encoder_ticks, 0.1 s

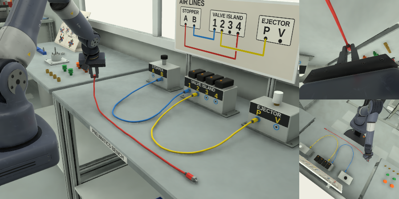R joints -35 48 84 32 24 -51, 509 373 83, 25 43 -87, -87 50 0, 14. Torso joints 521. Base. Camera -59 -823 505, 55 74 -39, 80 -60 -1
1649,2590,3005,2407,2319,1463,14,521,0,0,2048

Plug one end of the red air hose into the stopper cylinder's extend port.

1674,2594,2976,2305,2313,1632,0,521,0,0,2048
